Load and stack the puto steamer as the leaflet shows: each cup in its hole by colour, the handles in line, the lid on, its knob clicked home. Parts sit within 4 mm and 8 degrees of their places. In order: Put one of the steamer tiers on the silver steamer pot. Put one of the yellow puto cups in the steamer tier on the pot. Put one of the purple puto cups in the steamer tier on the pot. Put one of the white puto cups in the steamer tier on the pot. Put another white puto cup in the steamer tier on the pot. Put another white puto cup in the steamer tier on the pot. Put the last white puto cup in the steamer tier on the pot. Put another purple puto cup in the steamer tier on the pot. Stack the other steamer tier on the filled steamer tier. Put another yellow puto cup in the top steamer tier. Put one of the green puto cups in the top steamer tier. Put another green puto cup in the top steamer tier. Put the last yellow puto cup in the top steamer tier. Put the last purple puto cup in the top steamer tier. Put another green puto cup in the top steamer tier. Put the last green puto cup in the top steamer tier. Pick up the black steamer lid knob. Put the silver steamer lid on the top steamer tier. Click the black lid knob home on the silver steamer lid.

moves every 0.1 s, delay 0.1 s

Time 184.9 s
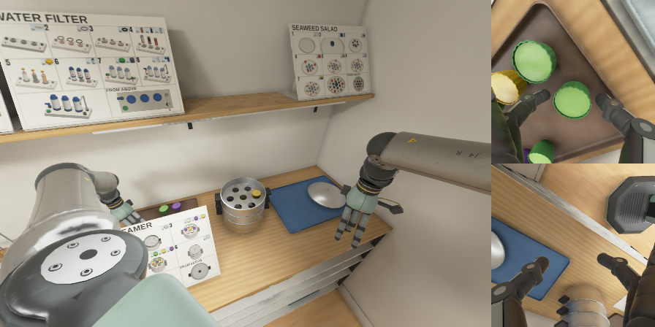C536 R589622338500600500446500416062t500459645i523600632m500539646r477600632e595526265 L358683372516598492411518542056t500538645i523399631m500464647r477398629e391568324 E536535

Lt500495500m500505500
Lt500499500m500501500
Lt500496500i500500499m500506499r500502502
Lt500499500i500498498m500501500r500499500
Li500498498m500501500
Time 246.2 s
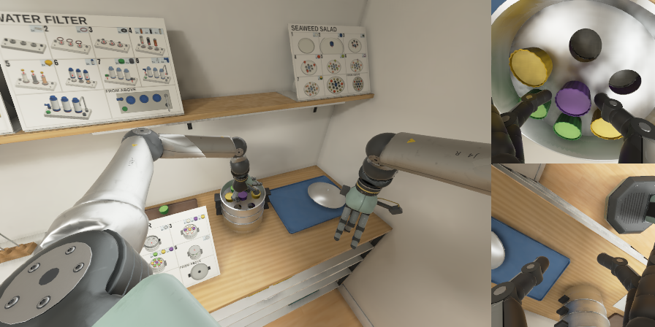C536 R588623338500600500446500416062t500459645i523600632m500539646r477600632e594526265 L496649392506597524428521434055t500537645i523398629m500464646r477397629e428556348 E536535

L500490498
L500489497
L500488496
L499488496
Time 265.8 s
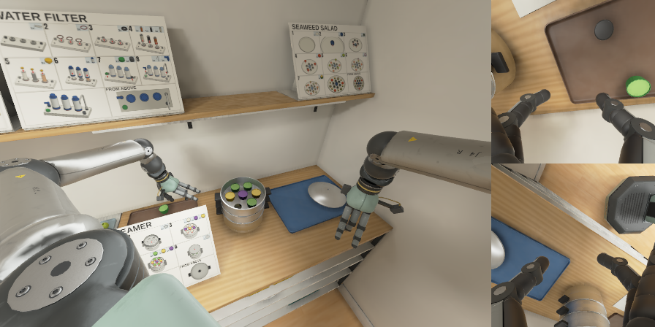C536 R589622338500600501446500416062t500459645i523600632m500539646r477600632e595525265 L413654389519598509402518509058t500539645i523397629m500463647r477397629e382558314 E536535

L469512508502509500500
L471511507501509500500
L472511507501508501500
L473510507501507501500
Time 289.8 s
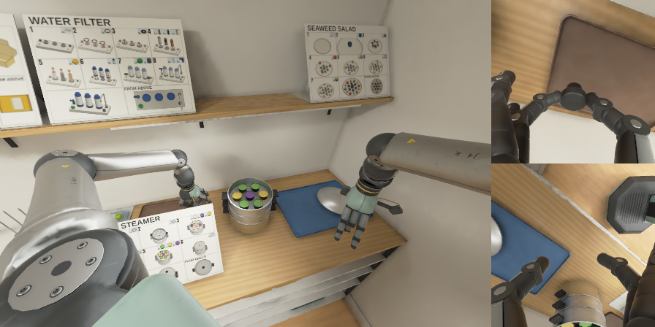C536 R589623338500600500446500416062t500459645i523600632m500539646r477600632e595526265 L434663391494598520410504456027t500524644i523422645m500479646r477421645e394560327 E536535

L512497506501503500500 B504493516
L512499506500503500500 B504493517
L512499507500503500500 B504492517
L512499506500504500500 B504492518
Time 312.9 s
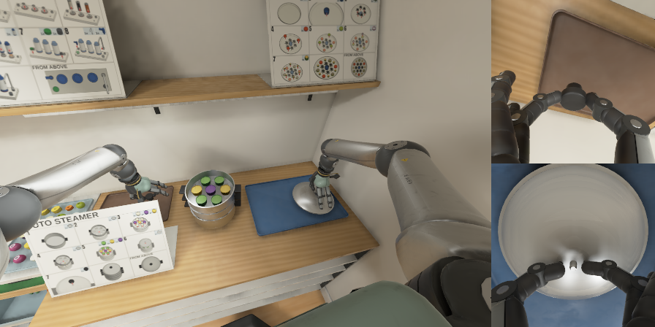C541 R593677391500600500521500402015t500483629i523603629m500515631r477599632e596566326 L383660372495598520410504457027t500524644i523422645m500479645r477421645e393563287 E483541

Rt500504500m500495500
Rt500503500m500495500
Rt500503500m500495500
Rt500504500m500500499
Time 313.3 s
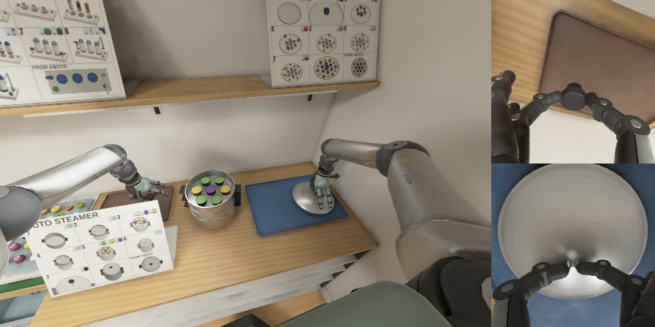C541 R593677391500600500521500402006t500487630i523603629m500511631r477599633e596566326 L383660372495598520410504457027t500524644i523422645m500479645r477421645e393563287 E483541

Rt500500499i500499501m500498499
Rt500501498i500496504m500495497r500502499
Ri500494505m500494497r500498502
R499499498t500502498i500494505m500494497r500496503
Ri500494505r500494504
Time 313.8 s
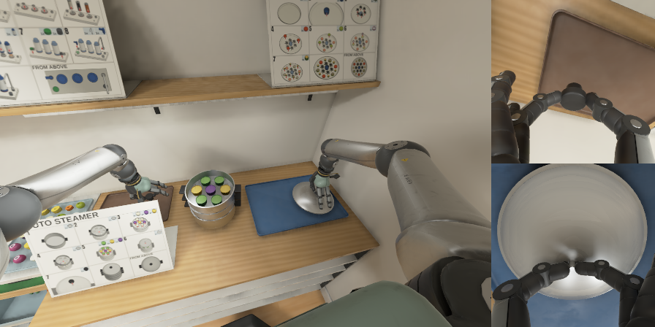C541 R593677391500600500521500402005t500487629i523597634m500509630r477597634e596566326 L383660372495598520410504457027t500524644i523422645m500479645r477421645e393563287 E483541

Rt500503499i500494505r500495504
Ri500493505r500494504
Ri500496503r500494504
Rt500501499i500501499m500498499r500498501
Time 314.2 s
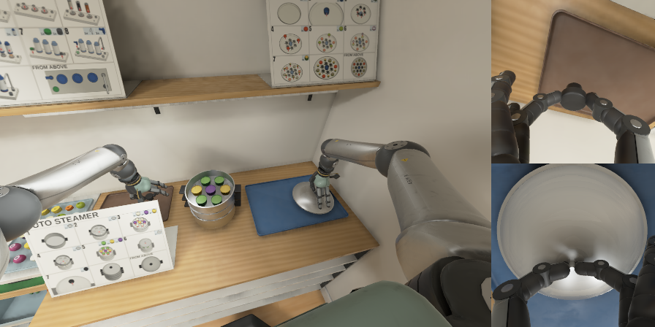C541 R593677391500600500521500402004t500487629i523591639m500509630r477589640e596566326 L383660372495598520410504457027t500524644i523422645m500479645r477421645e393563287 E483541

Rt500499500i500504497m500499500r500504497
Rm500501500
Rt500499500
Rt500499500m500501500
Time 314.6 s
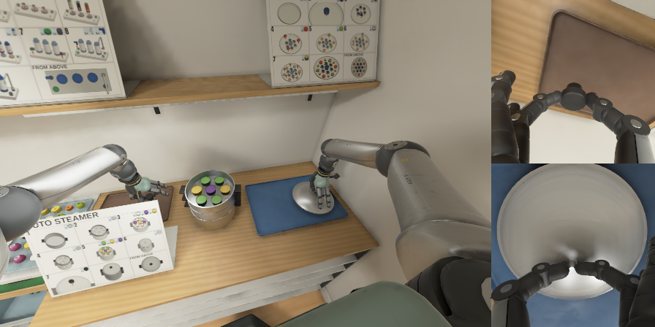C541 R593677391500600500521500402008t500486629i523594636m500511631r477593636e596566326 L383660372495598520410504457027t500524644i523422645m500479645r477421645e393563287 E483541

Rt500498500m500502500
Rt500496500m500503500
Rt500497500
Rt500499500i500503497m500503500r500504497
Ri500506495r500506495
Ri500506495r500507495
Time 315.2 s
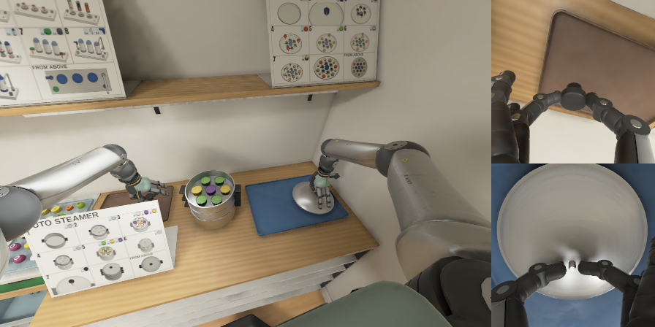C541 R593677391500600500521500402014t500483629i523597634m500514631r477596634e596566326 L383660372495598520410504457027t500524644i523422645m500479645r477421645e393563287 E483541

R500499498i500505496r500505496
R500500498i500503497r500504497
Ri500502498
hold
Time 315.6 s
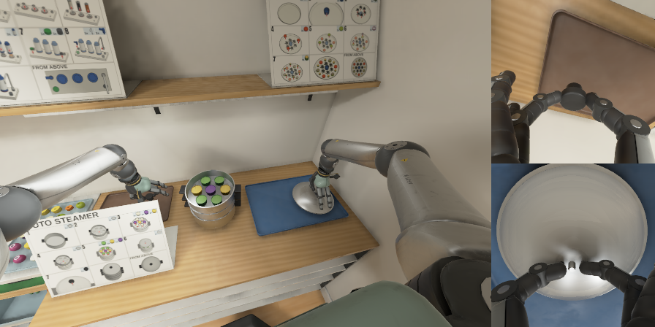C541 R593678391500600500521500402014t500483629i523601630m500515631r477602630e595566326 L383660372495598520410504457027t500524644i523422645m500479645r477421645e393563287 E483541

hold
Rt500504500m500497500
Rt500505500m500495500
Rm500495500
Rt500499500m500495500
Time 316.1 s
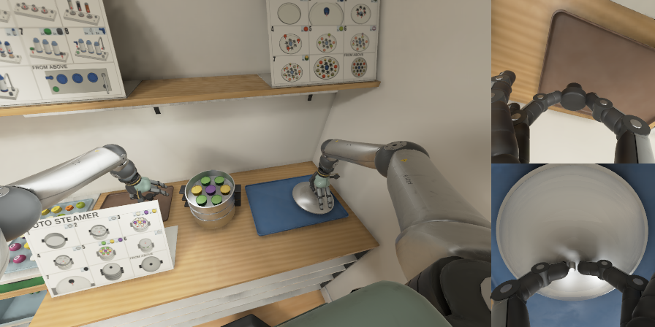C541 R593678391500600500521500402007t500487629i523602629m500511631r477603629e595566326 L383660372495598520410504457027t500524644i523422645m500479645r477421645e393563286 E483541

Rt500499500m500499500
Rt500501499i500498502m500497498r500499501
Rt500503498i500495504m500496497r500495504
Ri500494505r500493506
Rt500504499i500494505m500496498r500493505
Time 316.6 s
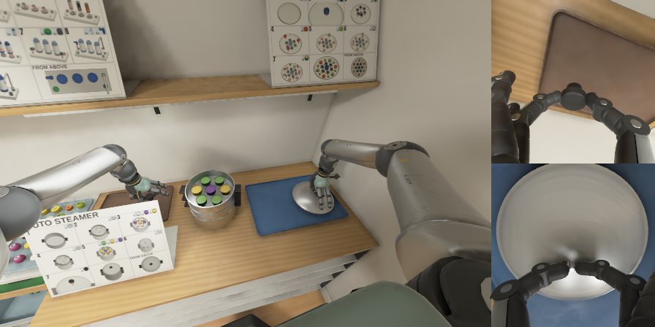C541 R593678391500600500521500402006t500486628i523598633m500510630r477599633e595566326 L383660372495598520410504457027t500524644i523422645m500479646r477421645e393563287 E483541

Rt500503499i500494505r500494505
Ri500493505r500493505
Ri500493504m500495498r500493504
Ri500494504r500497502
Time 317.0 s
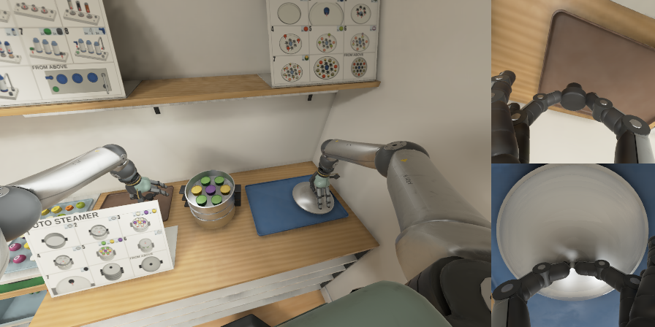C541 R593678391500600500521500402005t500487629i523590638m500510630r477590639e595566326 L383660372495598520410504457027t500524644i523422645m500479645r477421645e393563286 E483541

Rt500505498i500494503m500492496r500497502
Rt500508496i500494503m500488493r500495503
Rt500508495i500494503m500487492r500495503
Rt500509495i500495503m500487492
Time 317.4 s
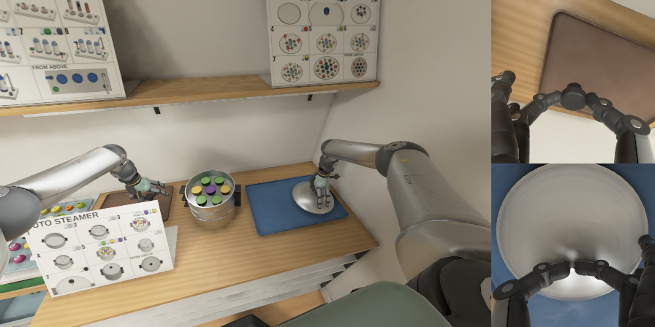C541 R593678391500600500521500402004t500488628i523583642m500509630r477585642e595566326 L383660372495598520410504457027t500524644i523422645m500479645r477421645e393563286 E483541

R499498498i500495503r500497502
R499497497
R499495497
R499494498
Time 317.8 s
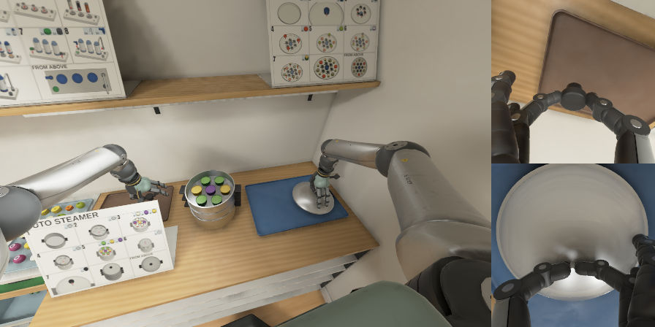C541 R593677391500600500521500402003t500488628i523579645m500509630r477583643e596565326 L383660372495598520410504457027t500524644i523422645m500479645r477421645e393563286 E483541

R499494499
R499495498
hold
R499497498
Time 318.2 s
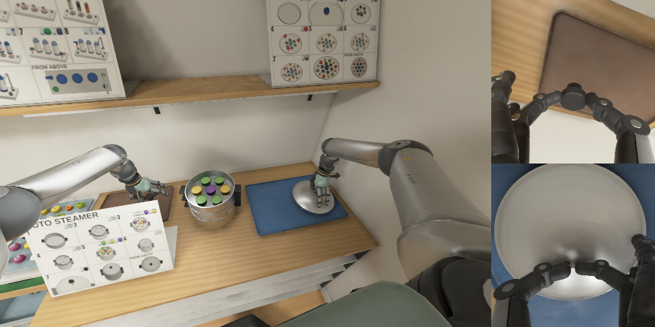C541 R593676391500600500521500402003t500488628i523579645m500509630r477583644e596565325 L383660372495598520410504457027t500524644i523422645m500479645r477421645e393563286 E483541

hold
hold
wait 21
R500494498
R500489498
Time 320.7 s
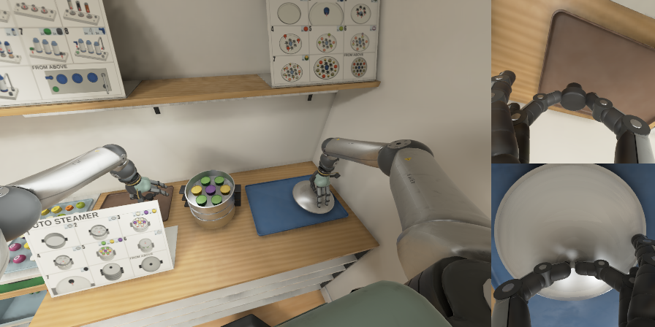C541 R593675391500600500521500402003t500488628i523579645m500509630r477583644e597564325 L383660372495598520410504457027t500524644i523422645m500479645r477421645e393563286 E483541

R499485498
R499482499
R499479498
R498476497
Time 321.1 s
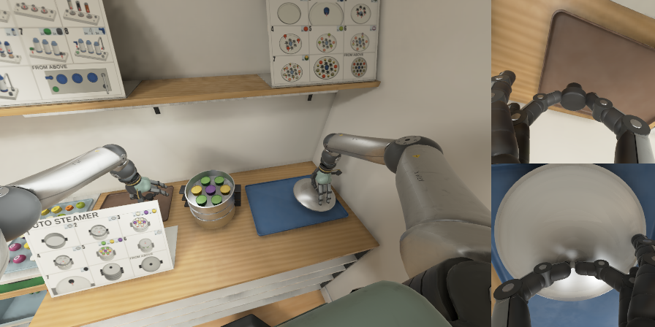C541 R593667391499600500521500402003t500488628i523579645m500509630r477583644e599560324 L383660372495598520410504457027t500524644i523422645m500479645r477421645e393563286 E483541

R496474497
R495471497
R491470496
R486469495
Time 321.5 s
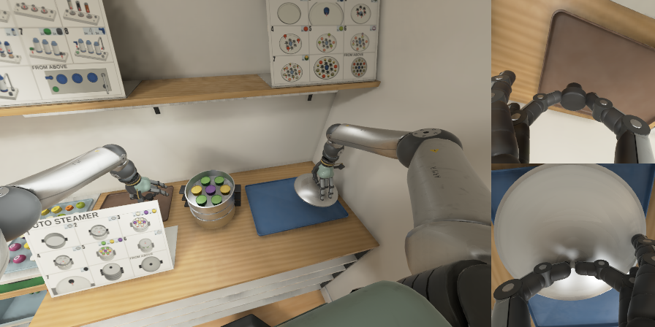C541 R591657390499600501521501402003t500488628i523578645m500509630r477583644e602554322 L383660372495598520410504457027t500524644i523422645m500479645r477421645e393563286 E483541

R479470494
R473471492499500500500
R468473492
R464476493499500500500
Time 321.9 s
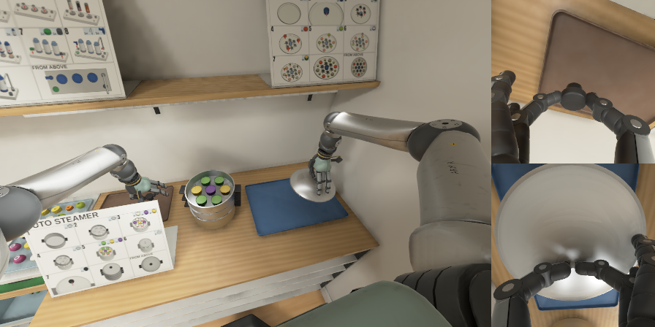C541 R580645388500600500521500402003t500488628i523578645m500509630r477582644e603548322 L383660372495598520410504457027t500524644i523422645m500479645r477421645e393563287 E483541

R462479492e485488509
R462480491499500500500e484488509
R462480490499500500500t500507496i500499500m500486491r500501499e482485509
R462482489e480486509
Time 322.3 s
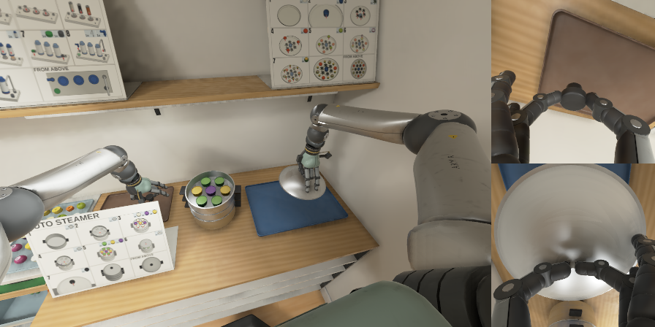C541 R564638385500600499521499402003t500488628i523578645m500509630r477582644e599544324 L383661372495598520410504457027t500524644i523422645m500479645r477421645e393563287 E483541

R460482490499500500500
R460486491r500498501e475490511
R459488493499500500500e471487511
R460489493e471490511
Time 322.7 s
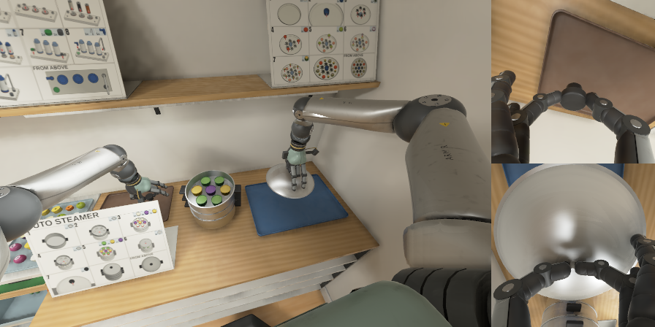C541 R547632382500600498521498402003t500488628i523577645m500509630r477582644e590537328 L383660372495598520410504457027t500524644i523422645m500479645r477421645e393563287 E483541

R458490492e472494510
R458491492e470492509
R458493491e467490508
R459493491e467493508
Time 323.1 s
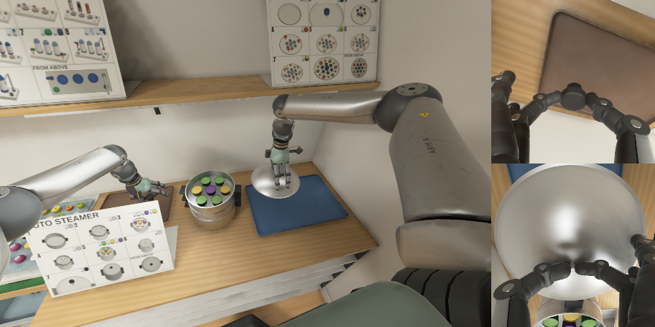C541 R527628379501600497521497402003t500488628i523577645m500509630r477581644e578533331 L383660372495598520410504457027t500524644i523422645m500479645r477421645e393563286 E483541

R459496492e467499508
R458499494
R458501494
R458500493
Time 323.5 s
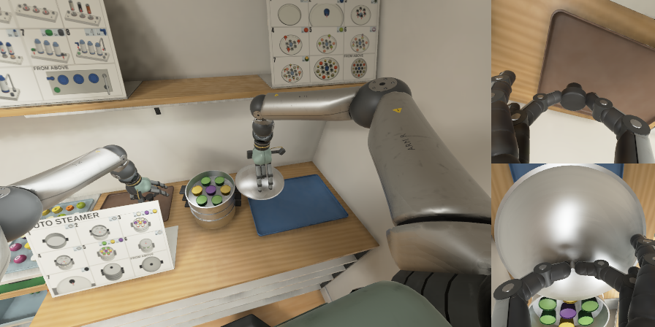C541 R508628376500600497521497402003t500488628i523577645m500509630r477581644e565533334 L383661372495598520410504457027t500524644i523422645m500479645r477421645e393563286 E483541

R460500492
R459499491
R460498491e461500499
R462498492e459496496
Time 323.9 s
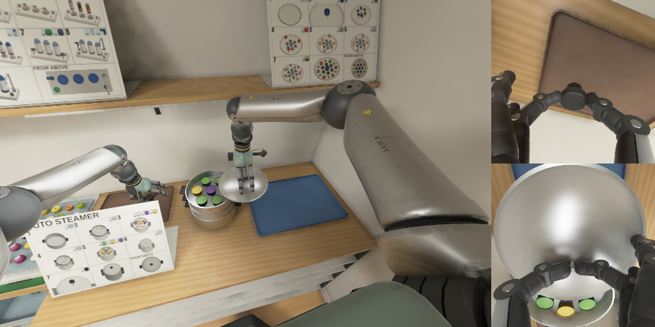C541 R493628373500600497521497402003t500488628i523577645m500509630r477581644e550534334 L383660372495598520410504457027t500524644i523422645m500479645r477421645e393563286 E483541

R462498493e459498495
R463499494
R467500495
R471501497
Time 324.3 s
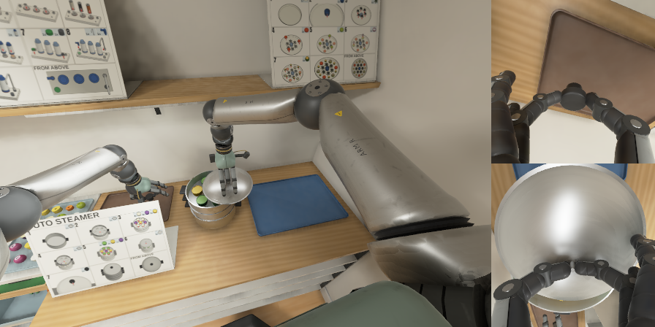C541 R475629372500600497521497402003t500488628i523577645m500509630r477581644e535534332 L384661372495598520410504457027t500524644i523422645m500479645r477421645e394563287 E483541

R474501498
R477501499
R479500499
R482500499
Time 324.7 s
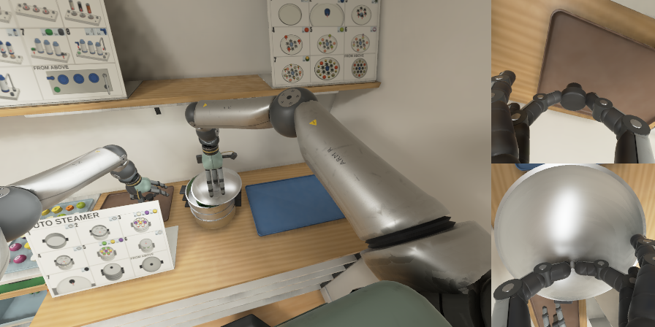C541 R465629372500600497521497402003t500488628i523577645m500509630r477581644e522537329 L384661372495598520410504457027t500524644i523422645m500479645r477421645e394563286 E483541

R487501500
R490502500
R493502499
R497502499
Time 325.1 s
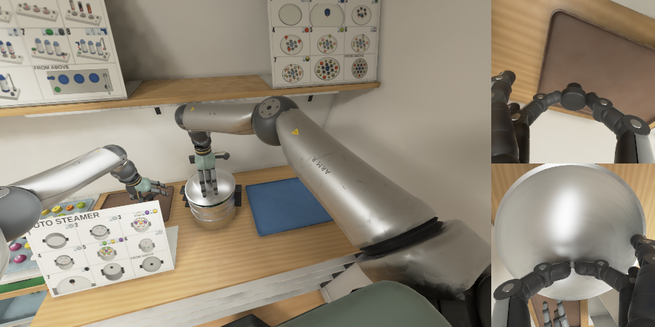C541 R459631372500600497521497402003t500488628i523577645m500509630r477581644e515540326 L384661372495598520410504457027t500524644i523422645m500479645r477421645e394563286 E483541

R500501498
hold
hold
hold
hold
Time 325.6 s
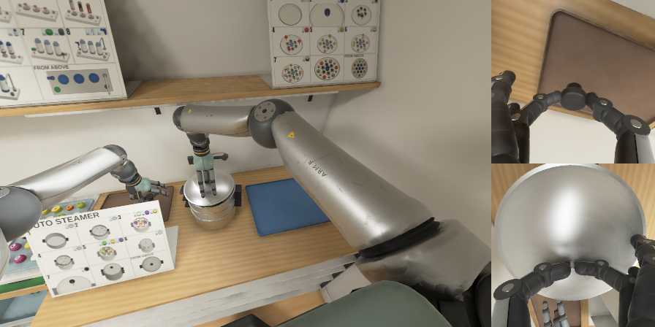C541 R459631372500600497521497402003t500488628i523577645m500509630r477581644e514541326 L384660372495598520410504457027t500524644i523422645m500479645r477421645e394563286 E483541

hold
R504499499
R505500498
hold
R503499498
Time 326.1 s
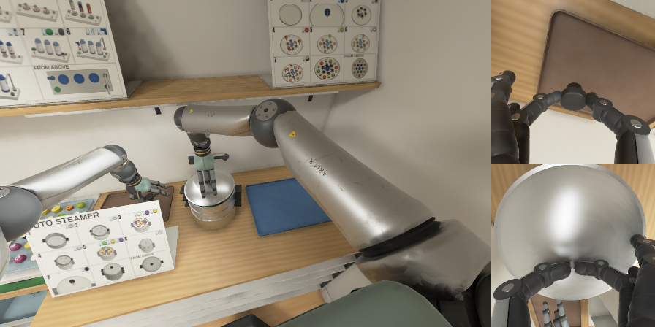C541 R459631372500600497521497402003t500488628i523577645m500509630r477581644e515540326 L384661372495598520410504457027t500524644i523422645m500479645r477421645e394563286 E483541

hold
hold
R503499498
R504499499
R504500499
